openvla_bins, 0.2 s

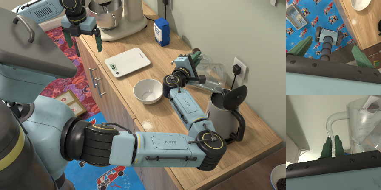R 223 -157 1309, 56 -61 56, 38 79 48, 9. L -215 -183 1214, 7 66 75, 95 18 -25, 110. Camera 2056, -7 -66 -75

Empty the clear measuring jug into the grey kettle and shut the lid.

132 128 121 137 121 133 0 128 128 128 128 128 128 255
